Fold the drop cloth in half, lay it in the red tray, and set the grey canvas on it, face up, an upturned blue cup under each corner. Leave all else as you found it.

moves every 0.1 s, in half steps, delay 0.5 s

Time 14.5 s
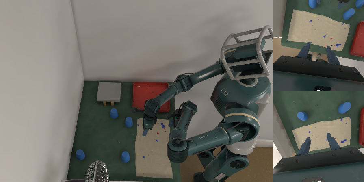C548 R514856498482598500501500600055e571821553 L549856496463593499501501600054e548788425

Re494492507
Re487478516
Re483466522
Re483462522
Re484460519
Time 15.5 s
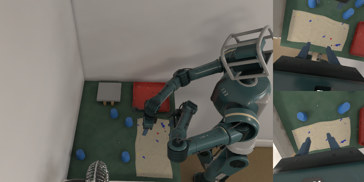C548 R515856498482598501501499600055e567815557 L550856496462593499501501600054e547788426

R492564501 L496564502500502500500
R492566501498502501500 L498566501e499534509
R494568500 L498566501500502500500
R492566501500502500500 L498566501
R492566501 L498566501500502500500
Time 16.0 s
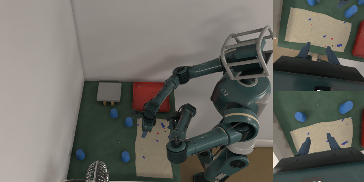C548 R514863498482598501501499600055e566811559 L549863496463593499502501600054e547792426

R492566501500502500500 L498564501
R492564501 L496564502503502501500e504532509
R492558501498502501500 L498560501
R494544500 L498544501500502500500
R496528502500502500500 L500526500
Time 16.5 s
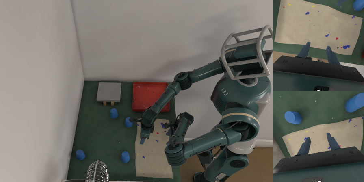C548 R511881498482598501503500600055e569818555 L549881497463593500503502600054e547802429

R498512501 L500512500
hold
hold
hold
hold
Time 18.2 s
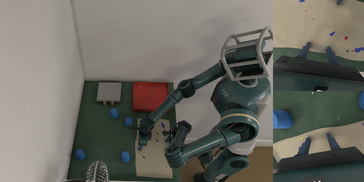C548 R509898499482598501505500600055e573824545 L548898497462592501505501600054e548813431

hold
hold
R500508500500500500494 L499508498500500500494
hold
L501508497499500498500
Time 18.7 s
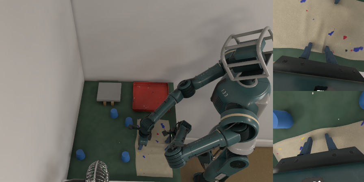C548 R509898498482598501505500600043e573824545 L548898497462592501505501600043e548813431

hold
R499508503499500498494 L501508497499500498494
hold
hold
hold
R500508500500500500494 L501508497499500498494
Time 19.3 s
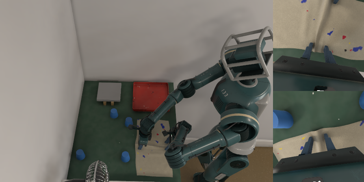C548 R509898498482598501505500600038e573824545 L548898497462592501505501600038e548813431

hold
hold
hold
R500508500500500500494 L499508498499500498493
hold
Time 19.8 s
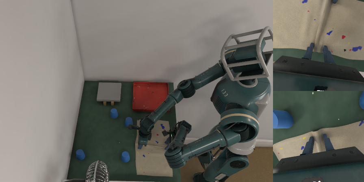C548 R509898498482598501505500600033e573824545 L548898497462592501505501600032e548813431

hold
hold
R501508502500502500493 L501508497500500500494
hold
hold
hold
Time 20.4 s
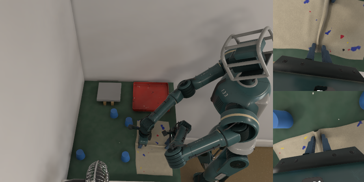C548 R509898498482598501505500600022e574824545 L548898497462593501505501600021e548813431

R501508502499500498495 L501508497499500498494
hold
hold
hold
R500508500500500500496 L501508497499500498497
hold
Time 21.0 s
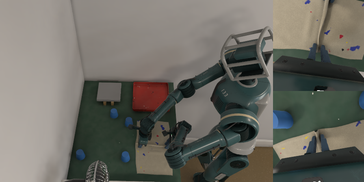C548 R509898498482598501505500600016e573824546 L548898497462592501505501600016e548813431

hold
hold
hold
hold
hold
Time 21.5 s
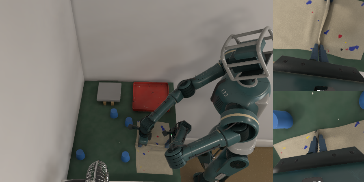C548 R509898499482598501505500600007e573824546 L548898497462592501505501600006e548813431

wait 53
R500500500 L500500500
R500490500 L501492497
R498482501 L499482498500500500495
R500476500 L500476500
R500472500 L500472500
R500468500 L500468500
R501462502 L500462500e495474498
R500456500 L500458500
R500452500 L500454500
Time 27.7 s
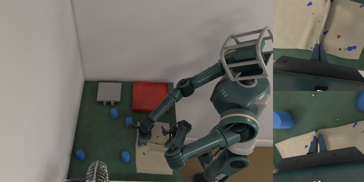C548 R509895499482598501505500600007e573824547 L548895497462593501505501600003e548812430

R499450498 L500450500
R500448500 L500448500
R501450502 L500450500e498466494
R501454502e489474509 L500452500
R500454500 L501452502
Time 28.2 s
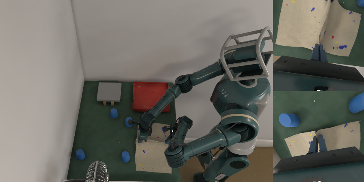C548 R509885499482598501505500600007e570822552 L548885497462593501505501600003e548807429

R500454500 L501454502
R500456500 L500456500
R500456500 L500456500
R500458500 L498458501
R500460500 L498460501
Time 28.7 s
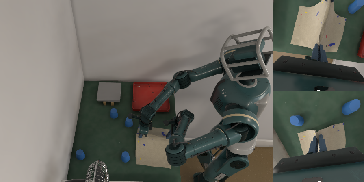C548 R509871499482598501505500600007e568816555 L548871497462593501505501600003e547798427

R500462500 L500460500
R501460502500502500500 L500460500497502499500
R499460507496506500500 L497460499496506500500e504468498
R497458514492510501500e493484525 L495458498492510501500
R497460519489514500500 L495460498490514502500
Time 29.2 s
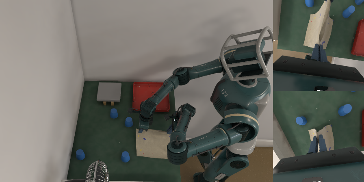C548 R509860499482598500505500600007e566811557 L548860497462593501505501600003e548792425

R497464520487518501500 L493464499487518501500
R498472522487518501500 L492472497486518502500
R496480523488518503500 L493480499486518503500
R496490521488518503500 L494490500488518503500
R497496520488518503500 L491496499488518503500
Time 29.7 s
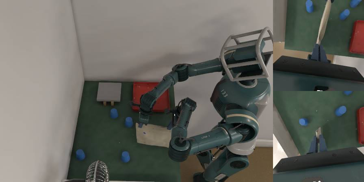C548 R509849501482598498510504599007e565807560 L547849496462592499511505599003e549784424

R497498520488516503500 L491496499487516505500
R498498522487516505500 L491496499487516505500
R496498523487518505500 L490498502487518505500
R499498524487518505500 L490498502487518505500
R499498524487518505500 L489498500487518505500
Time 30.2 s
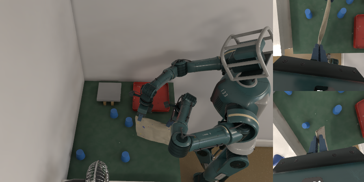C548 R508843506479597490527516595007e564807569 L546843496460591495527517595003e549779426

R499498524488518507500 L487500501485518506500
R499500524488518507500 L486500503486518508500
R498500522488516507500 L486500503488518507500
R498500522488516507500 L488498503490516506500
R499500520490514506500 L490500502490514506500
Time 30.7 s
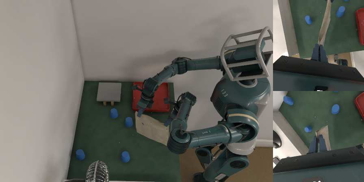C548 R508842512472594482540528587007e566812578 L543842496454589491540529587003e548777429

R500500517491512506500e511508526 L493500503491514506500
R499500513493510505500 L493500503493510505500
R500500511495508504500 L494500502495508504500
R501502508496506502500 L494500502495506504500
R500500504496504502500 L496500502497504503500
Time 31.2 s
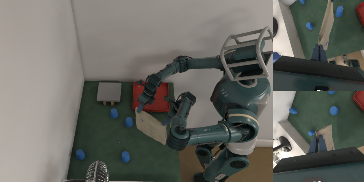C548 R508842519463590477551541576007e570817588 L540842497448584489551541576003e547775432

R499500503 L498500501498502501500
hold
hold
hold
hold
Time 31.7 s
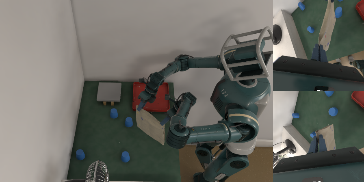C548 R508842522458587475555546569007e572820593 L538842497443581489555547569003e547774434

hold
L501500497
hold
hold
hold
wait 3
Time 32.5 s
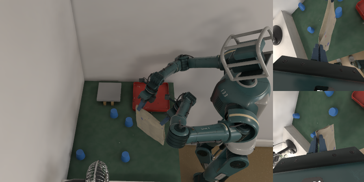C548 R508842522457587475555547569007e572820593 L538842497443581489555548568003e547774434

hold
hold
hold
hold
hold
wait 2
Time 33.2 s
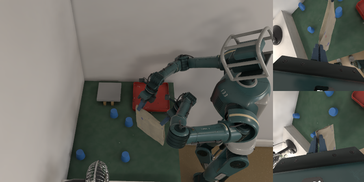C548 R508842522457587475555547569007e572820593 L538842497443581489555548568003e547774434

R501498497e504526483
Re510554461 Le503494501
Re516564448
Re518560443
Re520556438
R498502501e521550433
Re523542428
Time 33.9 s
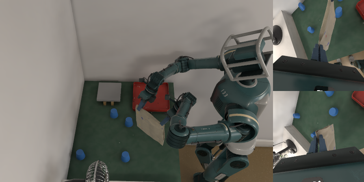C548 R508842522457587475555547569007e572822592 L538842497443581489555548568003e547775434

Re524536426
Re523528424
Re519520436
hold
R500500500
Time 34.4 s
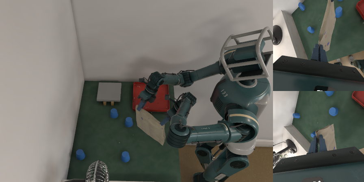C548 R508842522458587475555547569007e577837576 L538842497443581489555548568003e547774434

hold
hold
hold
hold
R501500508501504502500 L498500505498504501500
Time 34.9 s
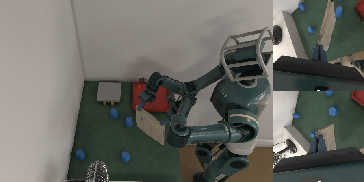C548 R508842522458587475555547569007e582844560 L538842497443581489555548568003e547774434

R501500519499508503500e503506518 L496500512499508503500
R504500531496510502500e503508533 L496500521497510503500
R505500543495514504500 L492500529495514504500
R504500557495518504500 L487500538495520504500
R505502565495522504500 L483500544495522504500
R504502569495524504500 L480500547496524506500
R505502571496524506500 L479500549496524506500
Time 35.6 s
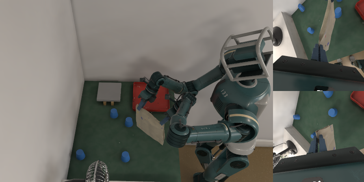C548 R508842523456586476557548567007e582844562 L537842498442581490556548567003e547774435

R504500569496522506495 L480500551496524506500
R504500568498522505500 L481500553498522505500e498496531
R502500568499522503500 L479500554498522505500
R502500568499522503500e512504530 L476500553499522503500
R500500569499522503500 L475500555499522503500
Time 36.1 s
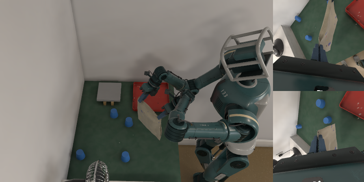C548 R509842538449584480565553554004e587849570 L534842508438578497565554554003e545773442

R500500569500522500500 L476500557501522502500
R500502569500520500500 L474500558500522500500
R497502568500520500500 L471500557500520500500
R495502569500520500500 L470500560500520500500
R495502567500520500500 L471502561500520500500
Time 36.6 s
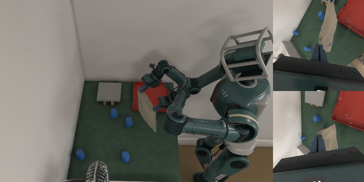C548 R510842557442581490573557539002e591853577 L528842522435576508572558538003e544773450

R492504566500518500500 L469502562500518500500e500506532
R491504562500518500500 L470502560502518499500
R493504557500516500500 L473500552503516501500
R495502545500512500500 L478502541501512502500
R496500532502508499500 L484502530500508500500
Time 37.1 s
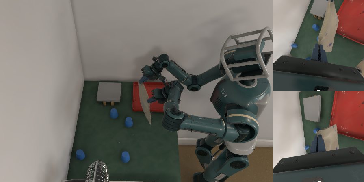C548 R510843575441581500578557524002e593853583 L521843538437575520578558524003e543775457

R496500523502506499500 L489502520500506500500
R498500512501504502500 L495500509
R499500503
hold
L500500500
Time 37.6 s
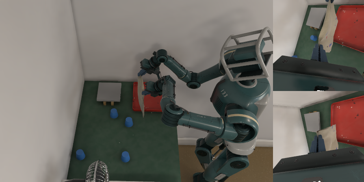C548 R508844591442581509581557512002e593852587 L513843553441575529580558512003e543778465

hold
hold
R500500504 L498500505500502500500
R498502512499502498500 L496502510
R496504523499504498500 L490504519500504500500
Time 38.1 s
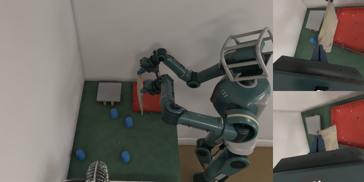C548 R507844594442580511581558510002e593852588 L512843555442575531581558510003e544779466

R493504531500506500500 L486504529500508500500
R493504535501508502500e502494516 L484504535500508500500
R493504537500508500500 L485504536500508500500
R493504537500508500500 L485504536500508500500
R493504537500508500500 L483504537500508500500e506508530
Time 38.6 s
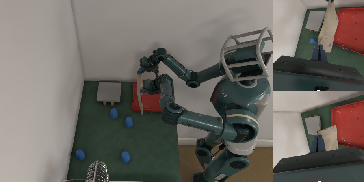C548 R507844595442581511582557509002e593851589 L511844557442575531581558510003e544779467

R493504537500508500500 L483504537500508500500
R495504536500508500500 L484504535500508500500
R495506530500508500500 L486506529500506500500
R495504524 L489504522501506502500
R497500514 L495500515
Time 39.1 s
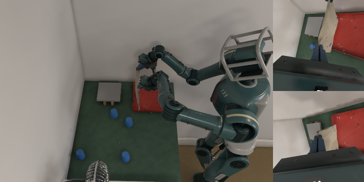C548 R505845605443581515582557504002e593850592 L507845566445575535581558504003e544783474

R500500504500502500500
R500500500
hold
hold
hold
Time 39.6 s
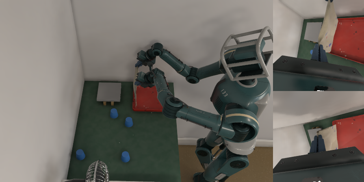C548 R504846613444581519582557499002e593848594 L503846574447575539581558499003e546786481

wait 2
R498502501 L496504502
R496506502 L494506502
R492510501 L493510503
R492514501 L493514503
R493516503 L493516503
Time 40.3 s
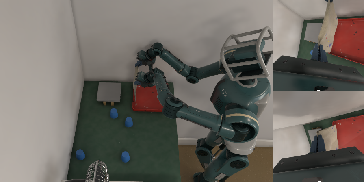C548 R504846613444581519582557498002e593848595 L503846574447575539581558499003e546786481

R495520504 L494518502
R499520503 L500520500
R506520500 L506522500
R517520500 L517520500
R528520500 L526520500e501500502
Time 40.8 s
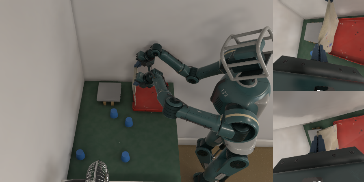C548 R502849613444581519582557498002e593848594 L501848575447575539581558499003e546788482

R530522501 L530522499
R530522499 L530522499
R528522500 L528522500499500498500
R528522500 L528524500
R528524500e536514503 L528526500
